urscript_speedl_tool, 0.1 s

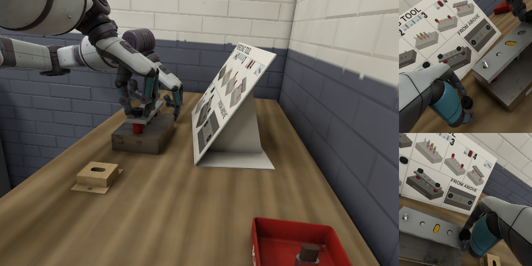R -138 200 656, -1 100 2, 96 1 -30, 10, tips 16 36 152, 23 79 154, 9 54 81. L -94 284 891, 0 100 0, -94 0 35, 23, tips 22 -28 153, 22 -88 154, 8 -55 93. Base. Camera 308, 2 36 93, 100 -7 0

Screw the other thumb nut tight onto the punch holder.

speedl(in_tool([0.002, -0.004, -0.004, 0.02, 0.00, 1.28]), a=5) # right
rq_move(255) # right
set_thumb([0.000, 0.000, 0.000]) # right
set_index([0.000, 0.000, 0.000]) # right
set_middle([0.000, 0.010, -0.007]) # right
speedl(in_tool([0.000, 0.000, 0.000, 0.00, 0.00, 0.00]), a=5) # left
rq_move(205) # left
set_thumb([0.000, 0.000, 0.000]) # left
set_index([0.000, 0.000, 0.000]) # left
set_middle([0.000, 0.000, 0.000]) # left
set_base([0.000, 0.000, 0.00])
